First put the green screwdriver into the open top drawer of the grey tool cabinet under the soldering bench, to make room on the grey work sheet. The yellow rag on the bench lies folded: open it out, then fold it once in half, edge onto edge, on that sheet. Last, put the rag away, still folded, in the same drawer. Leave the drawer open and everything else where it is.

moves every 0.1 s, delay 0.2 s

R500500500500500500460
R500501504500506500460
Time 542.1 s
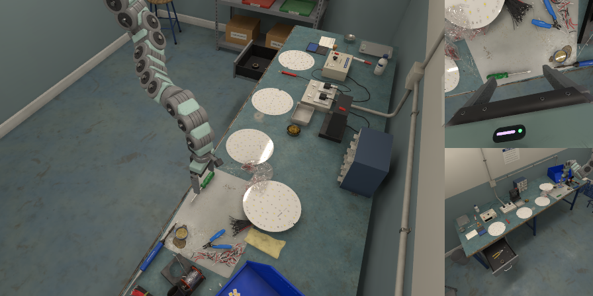C549 R484752420500600500456500410110e449672462

R501503510500515500460
R501505516500524500500
R501506521500531500460
R500508523500535500460
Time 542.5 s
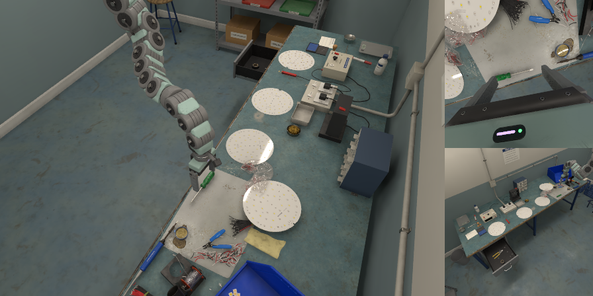C549 R485753424500600500439500421096e447673464

R502508525501536500465
R502508524501537500500
R502507523500537499500
R500508524500537499500
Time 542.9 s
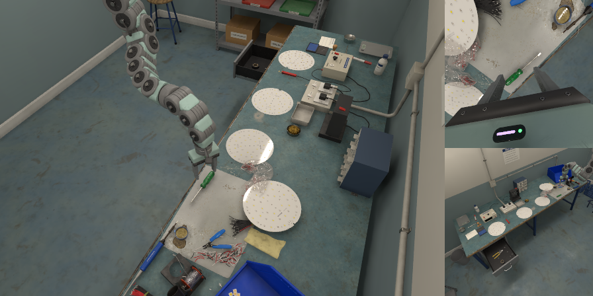C549 R485756434500600499407499463060e442675467

R501508524501537499500
R502507523501537500500e493519508
R502507523501535500500e494517508
R502505518501529499500e495506505
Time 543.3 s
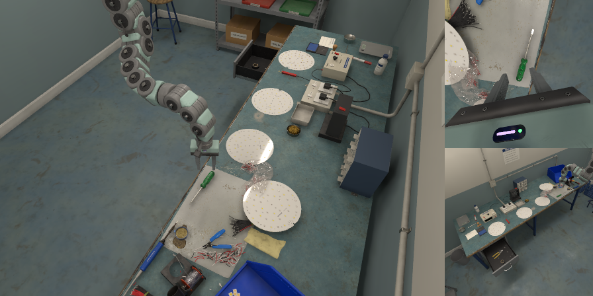C549 R485760444499600499402500517052e437680470

R499506513501522500500e496504504
R500503508500513500500
R501500504500505500500
hold
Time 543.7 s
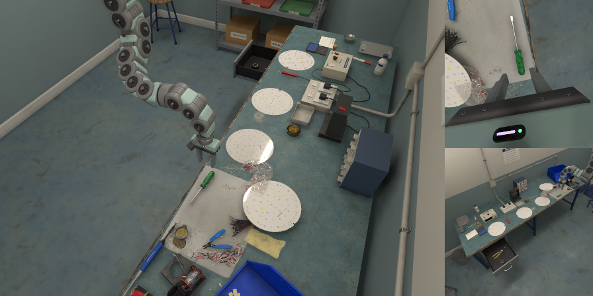C549 R486762451500600500413500549052e435683472

hold
R501500500
R501503500
R500509500e500509500
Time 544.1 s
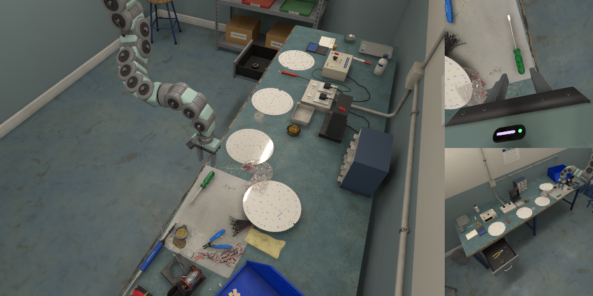C549 R486761451500600500413500550052e436683472

R500517500e499518500
R499524500e500523500
R500526500e500524501
R500523500e500522500
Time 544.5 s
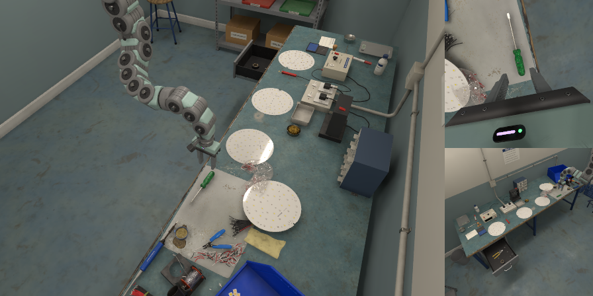C549 R486768451500600500413500550052e436689472

R500520500e500521499
R500515500e499518498
R500508500e499510499
hold
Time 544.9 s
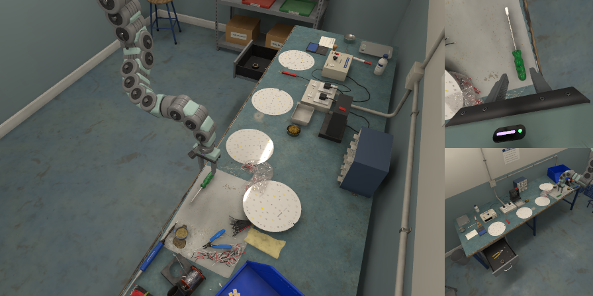C549 R486777451500600500413500550052e436699472

hold
hold
hold
R498510499
R496520498500501500500
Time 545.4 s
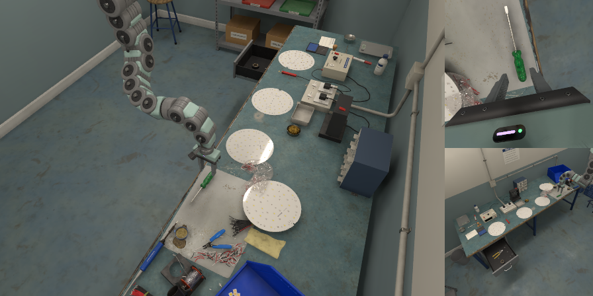C549 R486778451500600500413500550052e436699472

R495525498
R496524498
R499521499
R499519500
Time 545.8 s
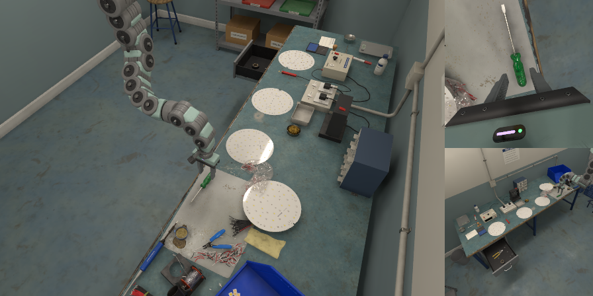C549 R484786450499600500414499551052e436704474

R499517500
R500514500
R501508500
hold
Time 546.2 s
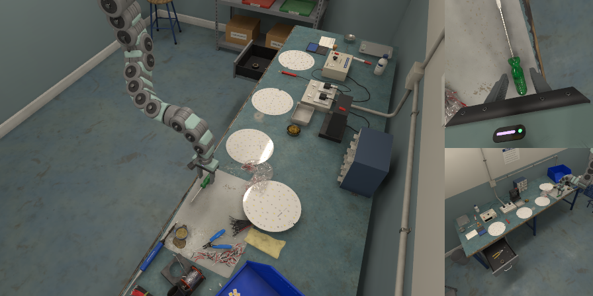C549 R484794450500600500414499550052e437708476

hold
R500500500500500500460
R500500500500500500460
R500500500500500500460
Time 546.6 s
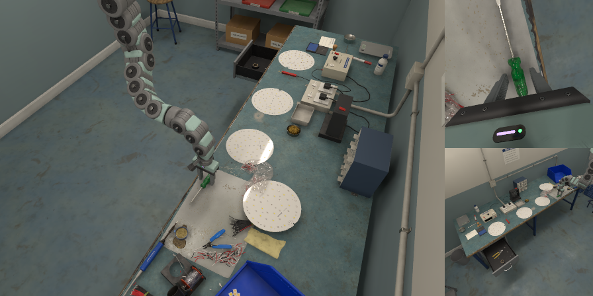C549 R484796450500600500414500550052e437708476

hold
hold
R500500500500500500460
R500500500500500500462
hold
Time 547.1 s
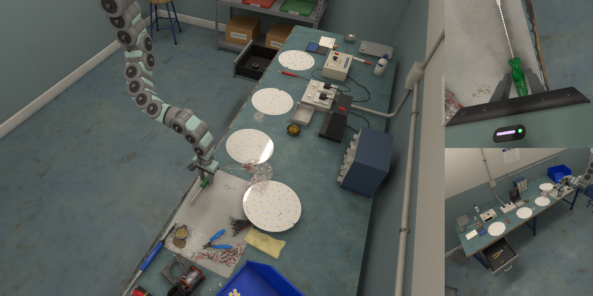C549 R484796450500600500414500550029e437708476

hold
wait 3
R500488500
R500474500
R499462502
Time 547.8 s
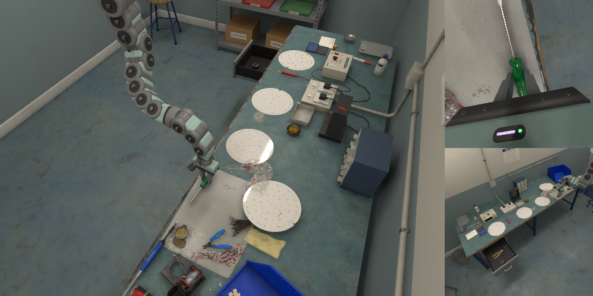C549 R484795450500600500414500550026e437707476

R494456506
R487458514e479477492
R479465522
R472475529
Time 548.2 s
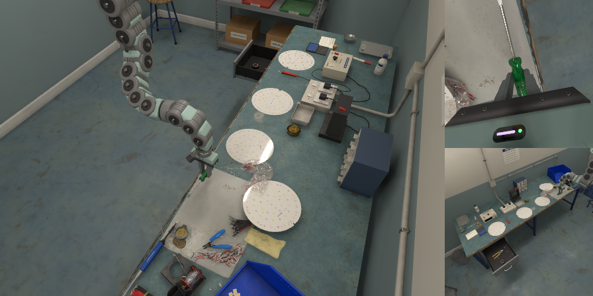C549 R482778452501600498414502550026e429699473

R469483534
R469487535
R472489533e471496511
R476492527
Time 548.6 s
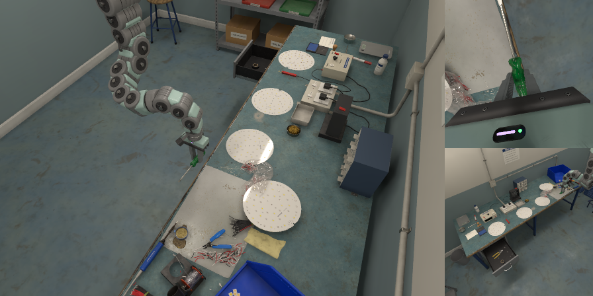C549 R471768465501600498414501550026e415695476

R482495519
R491497510
hold
hold
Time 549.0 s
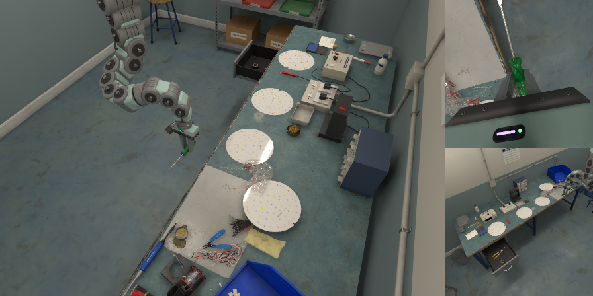C549 R462764475500600499414501550026e407695479

R500500500
hold
B500502501
B501507501
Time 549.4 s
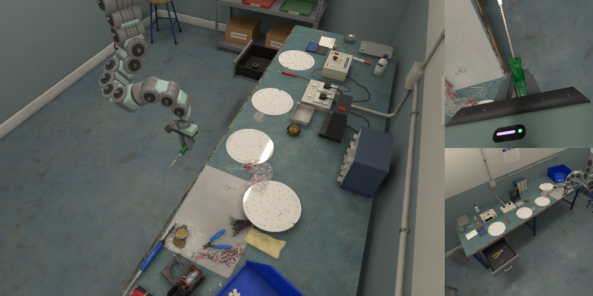C549 R461764475500600500414500550026e407695479

B502512502
B503517503
B504521505
B504526506
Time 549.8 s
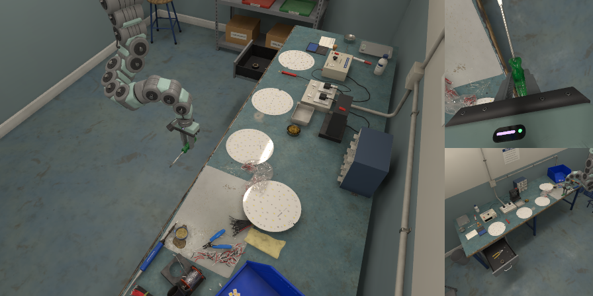C549 R465764479500600500413500550026e411695483

B505530506
B505535507
B506539508
B507543509
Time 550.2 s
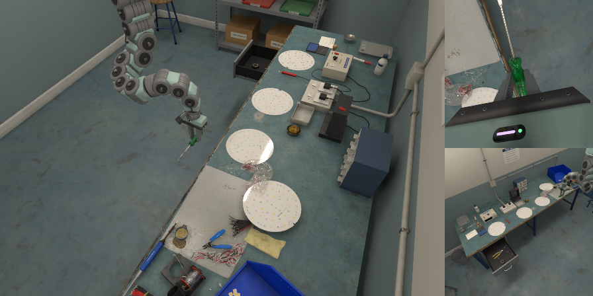C549 R474764492500600500412500548026e420695495

B507546509
B508550510
B508553511
B509557512
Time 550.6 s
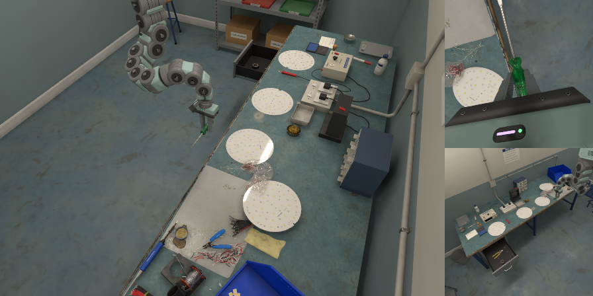C549 R487764512500600500411500546026e433695513

B509560512
B510562513
B510564513
B510566514
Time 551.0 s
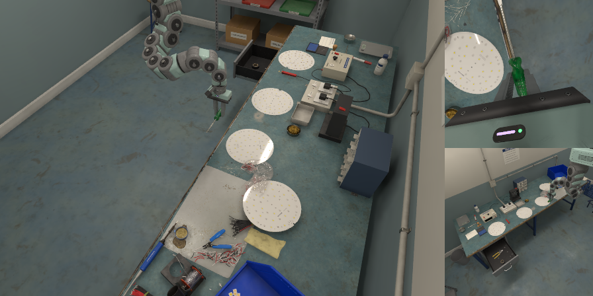C549 R503764538500600500409500542026e449695538

B510568514
B510569514
B511571514
B511572515
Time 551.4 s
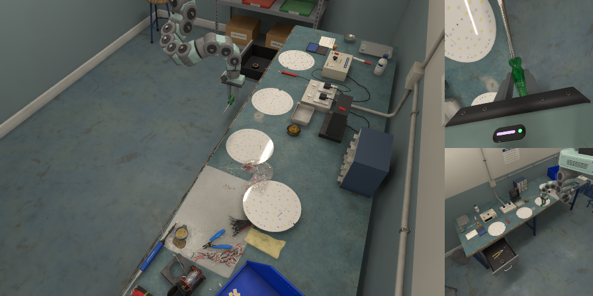C549 R521764569500600500408500538026e467695566

B511572515
B511571515
B511571515
B511571515
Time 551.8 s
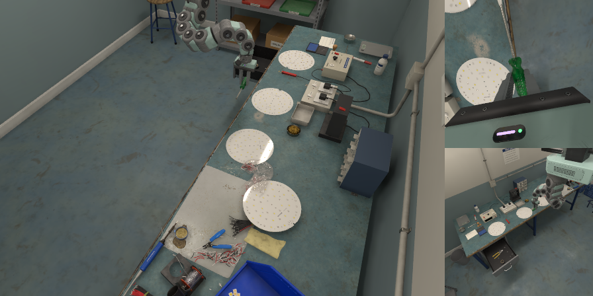C549 R538764603500600500406500534026e484695597

B510571514
B510570514
B510568514
B510566514
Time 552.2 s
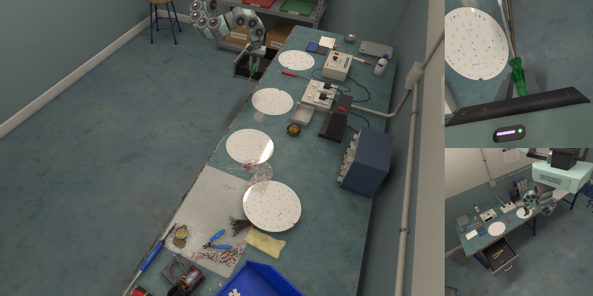C549 R553764636500600500404500529026e500695628

B510564513
B510561512
B509558512
B509556512
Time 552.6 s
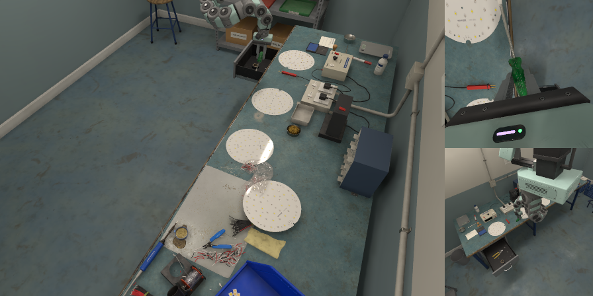C549 R566764668500600500403500525026e513695657

B508553511
B508550510
B507546509
B506542509
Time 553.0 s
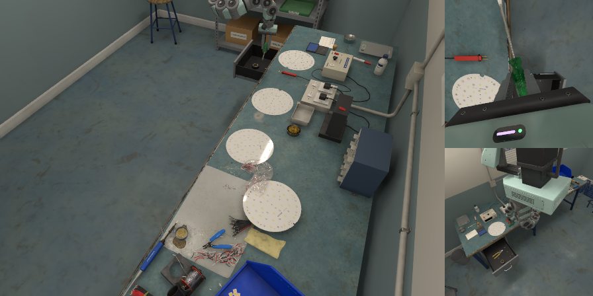C549 R575764694500600500402500522026e522695682

B506538508
B506533507
B505529506
B504525505
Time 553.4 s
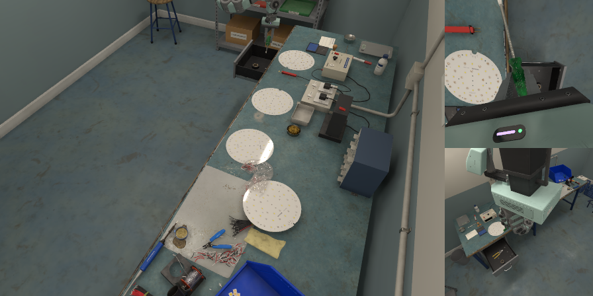C549 R582764713500600500402500520026e529695699

B503521504
B502516503
B502511502
B501506501
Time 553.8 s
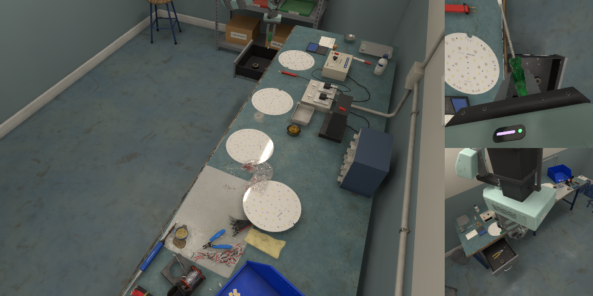C549 R585764724500600500402500518026e532695709

hold
hold
hold
hold
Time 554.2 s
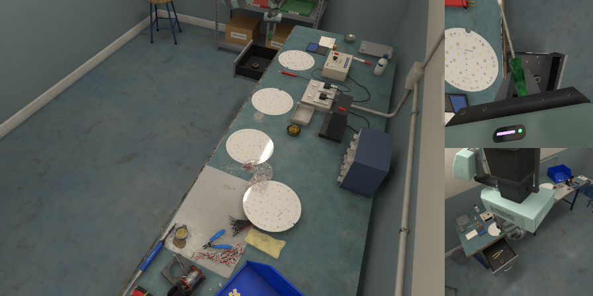C549 R585764725500600500402500518026e533695711

R494508510500491500500
R488518520500480500500
R481526530500472500500e485512516
R479529534500467500500e482519522
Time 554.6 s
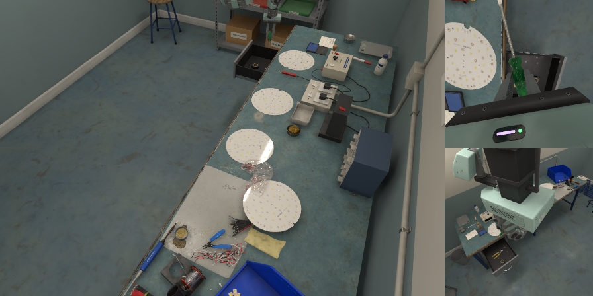C549 R583768729500600499400500504026e531696713

R477532537501465500500e481519522
R478532536501464500500e482519522
R479535534501464500500e485521521
R482538532501467500500e488522518
